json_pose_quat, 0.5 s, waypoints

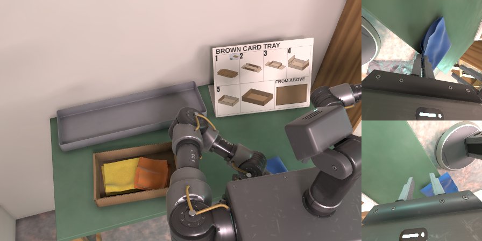R 404 -234 78, 0 0 -100, -95 30 0, 40. L 338 -74 24, 39 -47 -79, 51 -61 61, 5. Base. Camera -204 322 1203, 60 -9 -79, -18 -98 -2
{"right": {"position": [0.404, -0.234, 0.078], "rotation": [0.000, 0.593, -0.805, 0.000], "gripper": 0.040}, "left": {"position": [0.338, -0.074, 0.024], "rotation": [0.304, 0.889, 0.323, 0.110], "gripper": 0.005}, "base": [0.000, 0.000, 0.000]}

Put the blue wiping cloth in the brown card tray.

{"right": {"position": [0.404, -0.233, 0.078]}, "left": {"position": [0.392, -0.086, 0.149], "rotation": [0.255, 0.904, 0.330, 0.095], "gripper": 0.007}}
